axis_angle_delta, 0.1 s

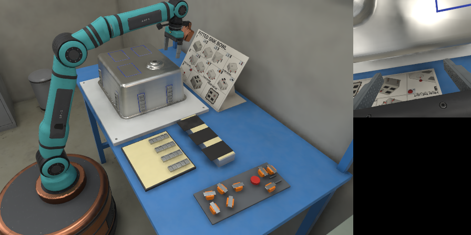R 780 -142 183, -16 3 -99, 20 98 0, 110. Base. Camera -126 -1105 794, 55 56 -63, 71 -70 0

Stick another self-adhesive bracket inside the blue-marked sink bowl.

position: 0.0 1.2 -2.7; rotation: 0.16 0.58 -0.80 3.3
base: 0.0 0.0 0.0
